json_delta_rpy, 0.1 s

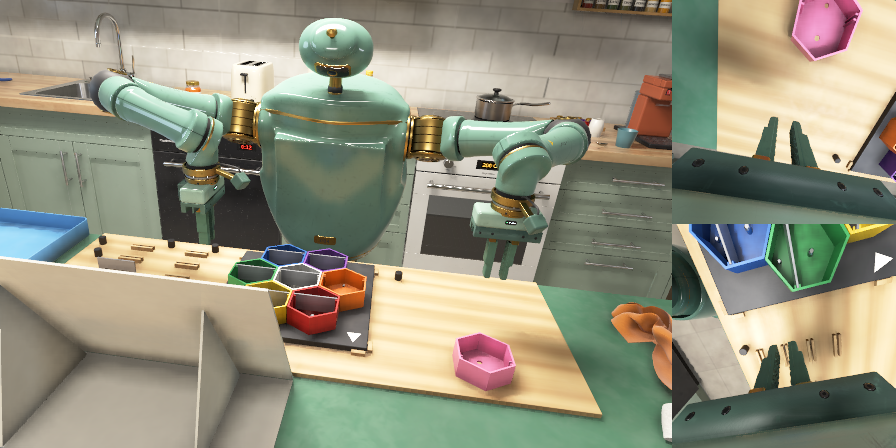R 468 -201 94, 0 1 -100, 100 1 0, 14. L 513 358 116, 0 0 -100, 1 -100 0, 18. Base. Camera 1271 144 531, -90 -9 -42, -13 99 6

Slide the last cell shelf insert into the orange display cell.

{"right": {"position": {"x": 6.2, "y": -22.8, "z": -0.8}}}
